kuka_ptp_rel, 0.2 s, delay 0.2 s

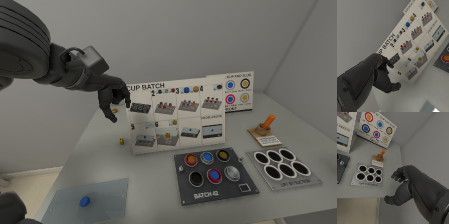R joints 130 91 -82 126 -88 92 -145, 370 -380 224, 0 0 -100, 100 0 0, 60, tips 15 9 124, 21 85 126, 4 85 125, -12 85 122, -27 83 111. L joints 142 70 -87 133 98 -94 63, 357 247 254, 0 -1 -100, -100 1 0, 33, tips 15 -13 125, 15 -80 126, 7 -44 74, -10 -40 66, -21 -39 59. Torso joints 190. Base. Camera 153 26 463, 72 25 -65, 29 -96 -5

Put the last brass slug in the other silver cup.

R: GRIP(60.3)
L: PTP_REL {A1 -2.35, A2 1.66, A3 -0.89, A4 -5.45, A5 -5.48, A6 -0.49, A7 -2.98}
L: GRIP(33.4)
